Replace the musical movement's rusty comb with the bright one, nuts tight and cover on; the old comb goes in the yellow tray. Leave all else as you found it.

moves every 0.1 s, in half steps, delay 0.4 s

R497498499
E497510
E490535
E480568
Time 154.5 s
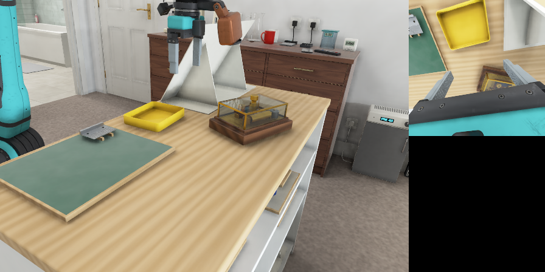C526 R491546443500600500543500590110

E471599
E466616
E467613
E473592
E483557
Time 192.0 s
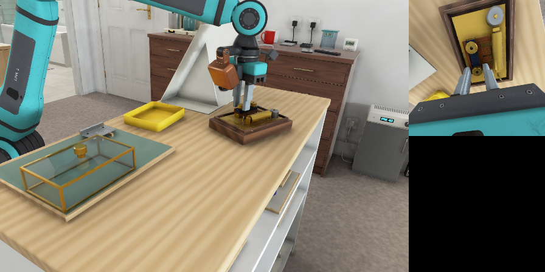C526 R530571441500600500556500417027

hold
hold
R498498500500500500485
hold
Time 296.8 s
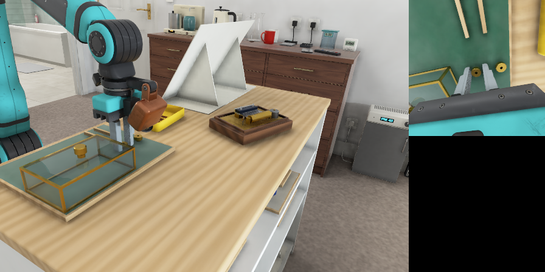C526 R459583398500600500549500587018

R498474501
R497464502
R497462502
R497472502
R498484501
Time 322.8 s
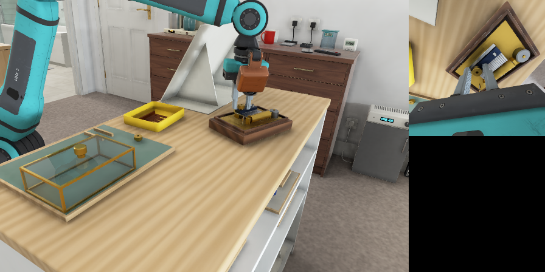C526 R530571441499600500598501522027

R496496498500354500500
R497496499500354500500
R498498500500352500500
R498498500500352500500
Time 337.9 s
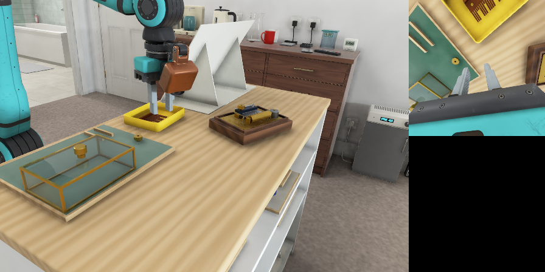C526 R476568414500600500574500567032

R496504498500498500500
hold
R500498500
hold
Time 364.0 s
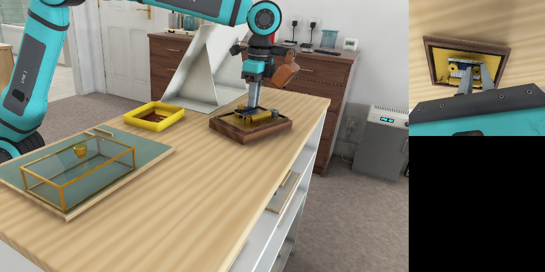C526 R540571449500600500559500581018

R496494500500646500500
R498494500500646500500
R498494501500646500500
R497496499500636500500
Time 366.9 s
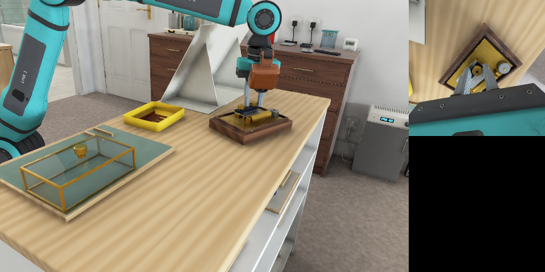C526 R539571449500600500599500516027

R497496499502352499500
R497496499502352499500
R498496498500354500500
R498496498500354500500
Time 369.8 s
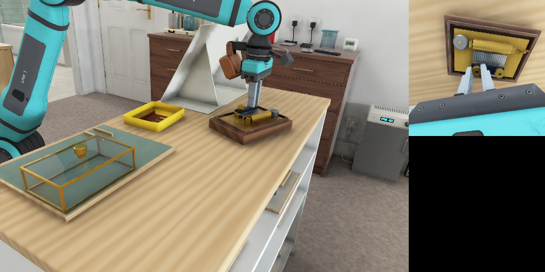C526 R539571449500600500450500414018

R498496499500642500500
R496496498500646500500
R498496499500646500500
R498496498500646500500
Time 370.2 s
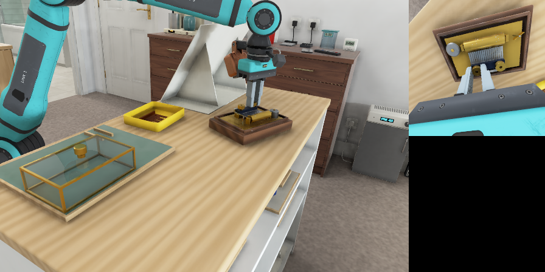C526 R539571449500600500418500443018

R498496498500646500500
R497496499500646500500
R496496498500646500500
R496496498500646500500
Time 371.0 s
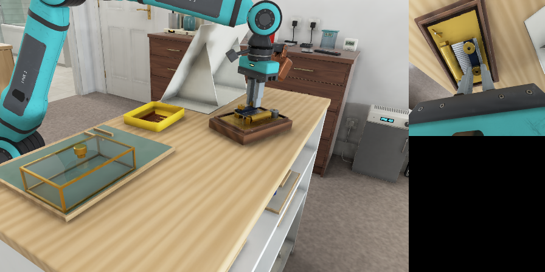C526 R540571449500600500450500587018

R496496501500648500500
R496496500500646500500
R496496501500646500500
R496496499500646500500
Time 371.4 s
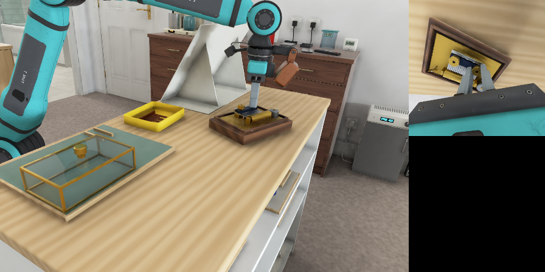C526 R540571449500600500531500595018

R496496500500646500500
R496496499500646500500
R496496500500646500500
R498496500500646500500
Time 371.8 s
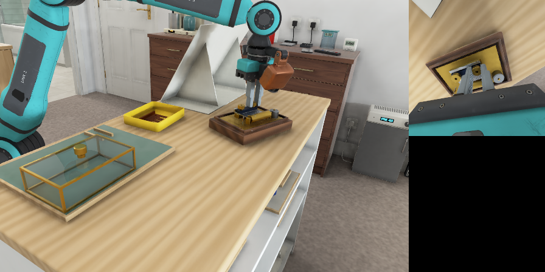C526 R540571449500600500591500541018

R498496501500646500500
R498496501500636500500
R499494501500618500500
R497494500500588500500
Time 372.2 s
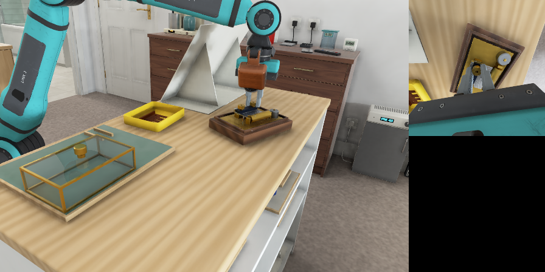C526 R539571449500600500592500460018

hold
R497494501500522500500
hold
hold
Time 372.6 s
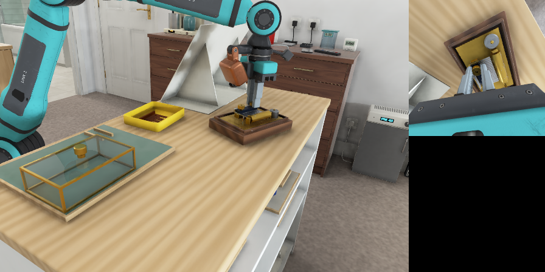C526 R539571449500600499540500408018

hold
R498494499500500500515
R498494499500500500509
hold
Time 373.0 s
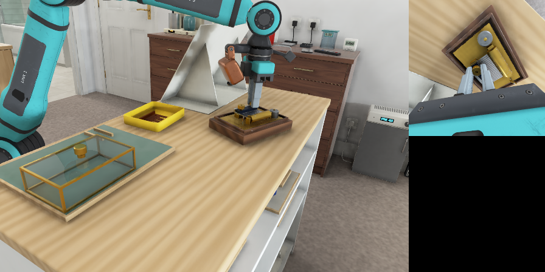C526 R539571449500600499525500403018

R498498499
R498500499500494500500
R498498499500470500500
R498498499500438500500
R499498498502402501500
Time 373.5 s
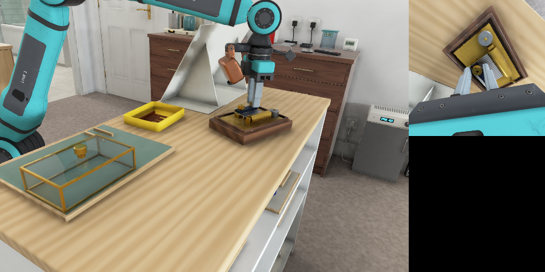C526 R539571449500600499525499403027

R499498497502376501500
R498498496500362500500
R497496497501356498500
R497496500502354499500
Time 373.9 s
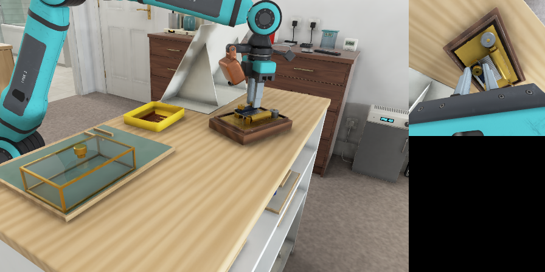C526 R540571449500600499538500408027

R497498499500354500500
R498498500500354498500
R496498500500352498500
R496494501500352498500
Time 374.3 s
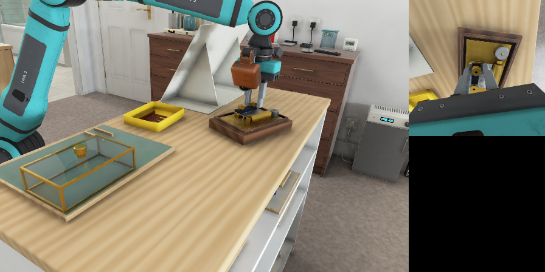C526 R540571449500600500590500457027

R496494498500354500500
R498496499500354500500
R499498499500354500500
R497498499500354500500
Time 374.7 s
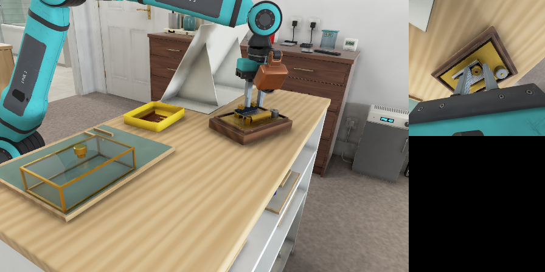C526 R540571449500600500593500538027

R497498499500354500500
R496498499500354500500
R496498498500354500500
R496496499500354500500
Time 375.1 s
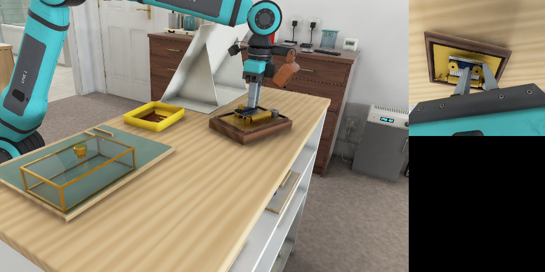C526 R540571449500600500534500594027

R498496499500354500500
R498496499502352501500
R499496498501356502500
R497496499500370500500
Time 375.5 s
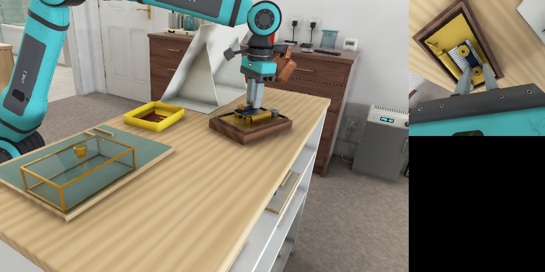C526 R539571449500600499453501588027

R498498500500390500500
R498498500500428500500
R498498500
hold
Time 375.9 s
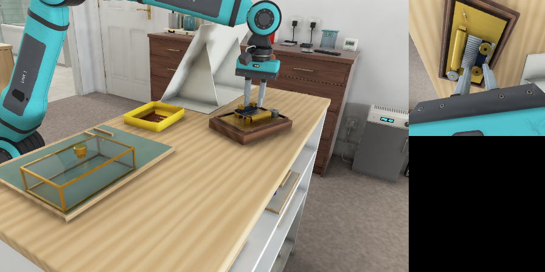C526 R539571449500600500403500525027

hold
hold
R498496499500500500485
hold
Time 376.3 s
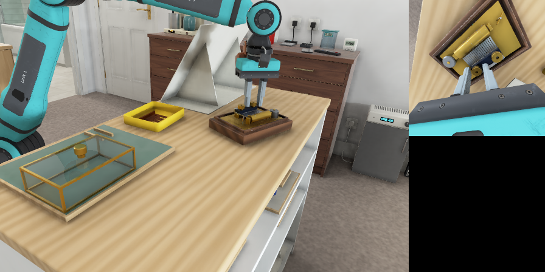C526 R540571449500600500403500476027

hold
hold
R498496499500504500500
R498498499500520500500
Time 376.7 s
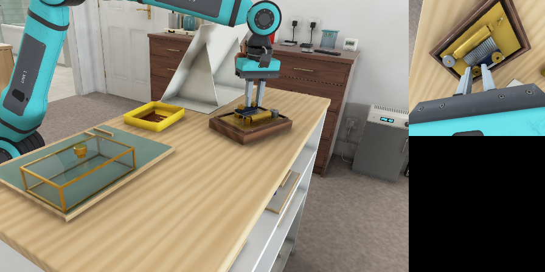C526 R539571449500600500403500475018

R498496500500546500500
R498496500500582500500
R500496500500614500500
R500496500500634500500
R500496500500642498500
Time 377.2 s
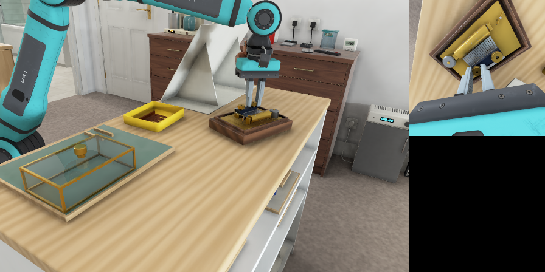C526 R539571449500600500402500480018

R500496500499646498500
R500496500501646497500
R500496500500648497500
R500496500500646497500
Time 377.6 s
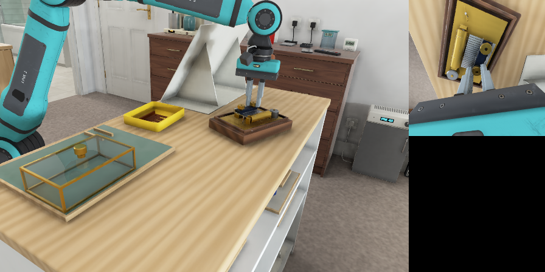C526 R540571449499600500409500542018

R500496500499646497500
R500494500498646498500
R500494500498646498500
R500494498500646498500
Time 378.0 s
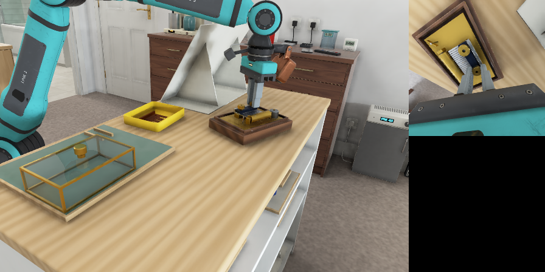C526 R540571449499600500470500595018

R499494498499646498500
R499494498499648498500
R499494499500648500500
R498494499500648500500
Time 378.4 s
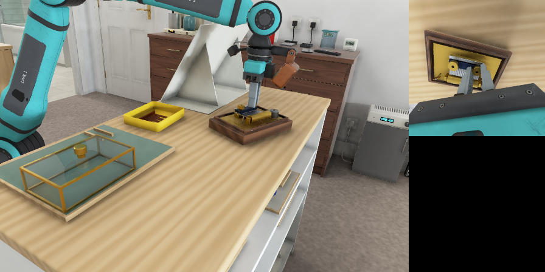C526 R540571449500600500550500587018

R498494499500646500500
R498494500500642500500
R498494500500622500500
R498494501500594500500
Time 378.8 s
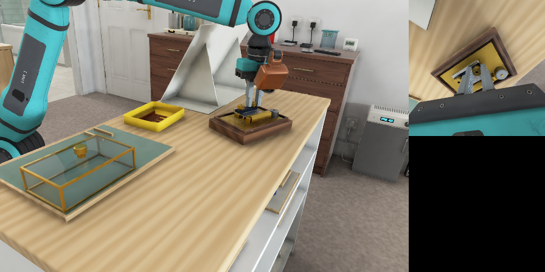C526 R540571449500600500598500521018

R497494499500558500500
R497494499500530500504
hold
hold
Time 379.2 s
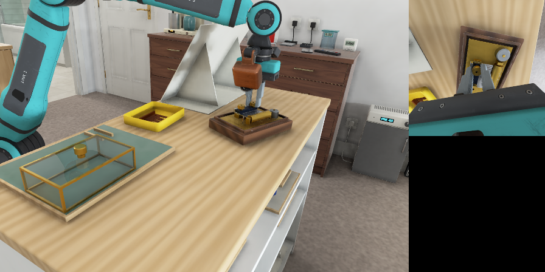C526 R539571449500600500585500448018

hold
hold
hold
hold
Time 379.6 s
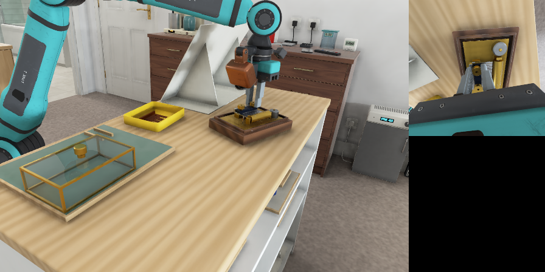C526 R540571449500600500575500433019

hold
hold
R497492500
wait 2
R497492500500502500514
R497492500500502500513
hold
R499498499500500500500
R499494499
R497482497
R489464491500496500500
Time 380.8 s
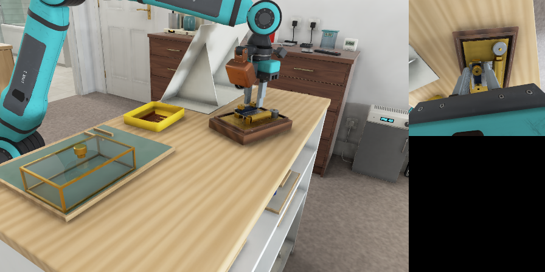C526 R539570449500600500574500433032

R477444478500488500500
R455440457500474500500
R428450430500460500500
R404468410500446500508
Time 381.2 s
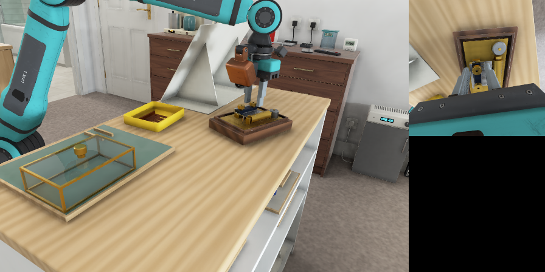C526 R540570449500600500574500433032

R388482398500438500500
R382490393500434500500
R381496391500434500500
R381500391500434500500
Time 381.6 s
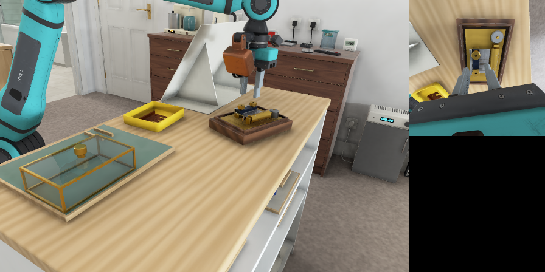C526 R534561443500600500581500442032

R382500390500434500500
R382498390498434500500
R382498388498432500500
R381498389498432500500
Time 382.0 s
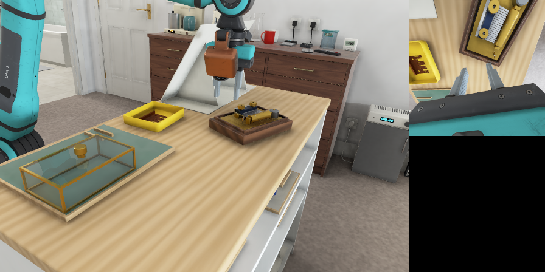C526 R516560426500600500597500475040

R383498389498432500500
R383498390498434500500
R383500390497434501500
R381502389499434502500
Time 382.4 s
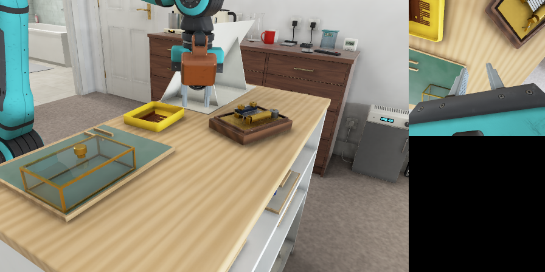C526 R497560408500600500599500512040

R379500392499432502500
R381498397500434500500
R383500402497438500500
R402500420497448500500
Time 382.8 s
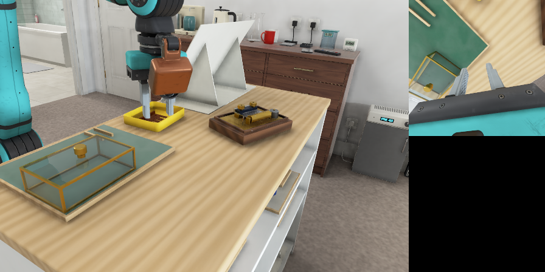C526 R478560390501600500587499548040

R429498442498462501500
R460498467498478501500
hold
R494496497
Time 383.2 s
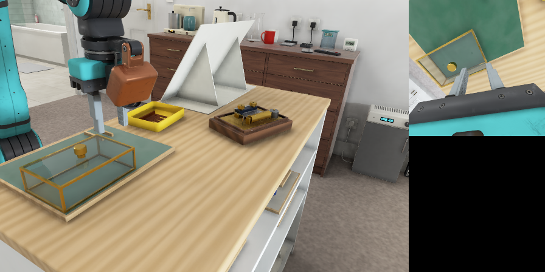C526 R459561372500600501564499577040

hold
hold
hold
hold
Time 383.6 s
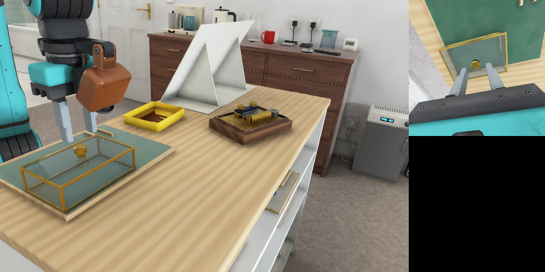C526 R449561364500600500550500587040

hold
R499500503
R502500503
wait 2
R499498503
hold
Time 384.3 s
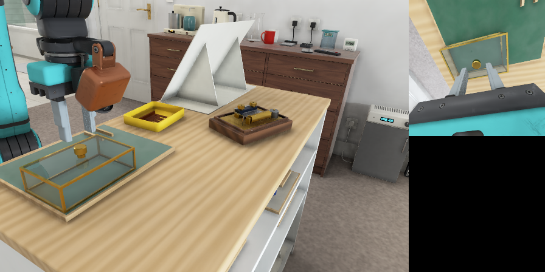C526 R449561364500600500549500587040

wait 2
R498500501
R497504502
R497510502500498500500
R497518502
R498528501
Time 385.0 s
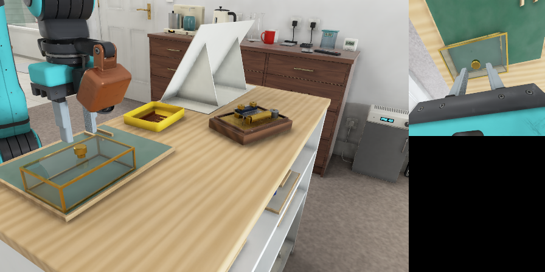C526 R449561365500600500549500587040

R500534500
R500536500
R498528501
R498516501
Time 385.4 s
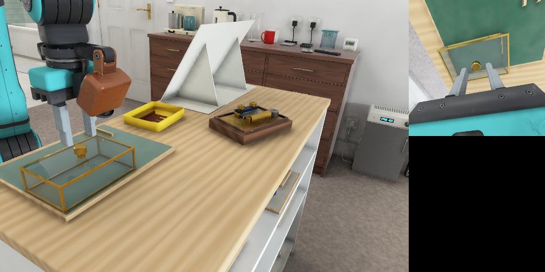C526 R449563365500600500549500587040

hold
R498500501
hold
R498498501500500500472
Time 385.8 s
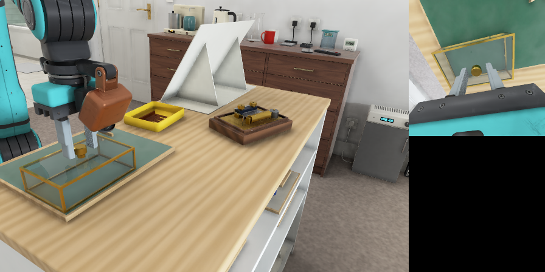C526 R449569364500600500549500587040

hold
hold
hold
R499492503
R498480501
